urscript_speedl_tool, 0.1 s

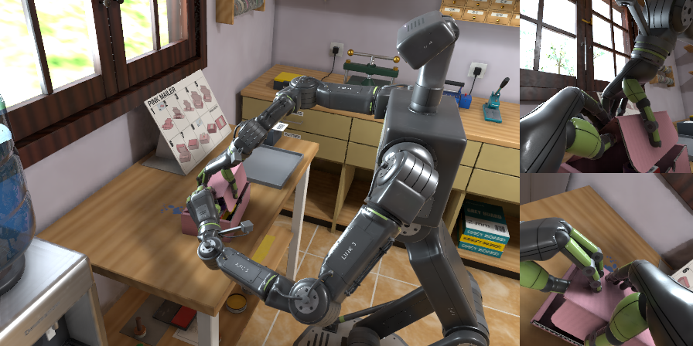R -87 705 1042, 6 100 -4, -97 7 23, 89, tips 15 -4 125, 21 98 126, 4 102 126, -13 99 122, -28 98 105. L -101 691 1007, 8 35 93, 50 80 -34, 2, tips 14 -36 124, 21 -53 124, 5 -53 123, -12 -52 120, -28 -62 108. Base. Camera 1644, 3 52 86, 100 -5 0

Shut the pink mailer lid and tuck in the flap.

speedl(in_tool([0.002, 0.003, 0.007, -0.06, 0.04, -0.02]), a=5) # right
rq_move(59) # right
set_thumb([0.000, 0.000, 0.000]) # right
set_index([0.000, 0.000, 0.000]) # right
set_middle([0.000, 0.000, 0.000]) # right
set_ring([0.000, 0.000, 0.000]) # right
set_little([0.000, 0.000, 0.000]) # right
speedl(in_tool([-0.001, 0.017, 0.003, -0.04, 0.02, 0.11]), a=5) # left
rq_move(255) # left
set_thumb([0.000, 0.000, 0.000]) # left
set_index([0.000, 0.000, 0.000]) # left
set_middle([0.000, 0.000, 0.000]) # left
set_ring([0.000, 0.000, 0.000]) # left
set_little([0.000, 0.000, 0.000]) # left
set_base([0.000, 0.000, 0.00])
